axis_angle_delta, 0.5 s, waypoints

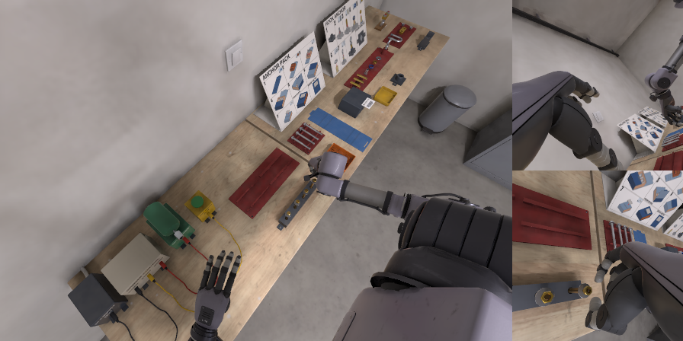R 250 -507 923, -30 3 -95, 72 -64 -25, 12, tips 16 27 108, 23 65 109, 5 44 74, -11 40 66, -27 37 59. L 275 -42 1079, 31 -85 -42, -15 40 -91, 96, tips 15 12 123, 26 -105 124, 5 -106 125, -16 -106 122, -40 -102 103. Base. Head -52 63. Camera 199 -50 1754, 28 -36 -89, -78 -62 0

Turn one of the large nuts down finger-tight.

right position: 7.8 8.7 11.0; rotation: 0.09 -0.51 0.86 20.3; gripper: 1.2; thumb: 0.0 0.0 0.0; index: 0.0 0.0 0.0; middle: 0.0 0.0 0.0; ring: 0.0 0.0 0.0; little: 0.0 0.0 -0.1
left position: 0.0 0.0 0.0; thumb: 0.0 0.0 0.0
base: 0.0 0.0 0.0
